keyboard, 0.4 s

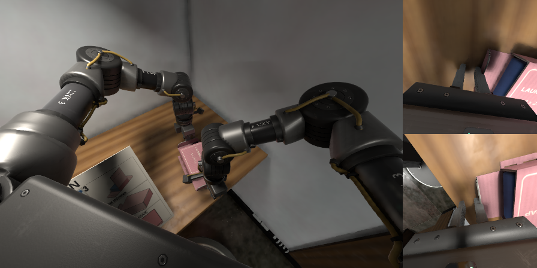R 38 610 229, 0 100 0, -41 0 91, 22. L -70 613 475, 0 100 0, 42 0 -91, 22. Base. Head 20 50. Camera 625, 0 77 64, 100 0 0

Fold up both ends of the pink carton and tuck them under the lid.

R> a4 r14 w7 L> d4 r17 s7
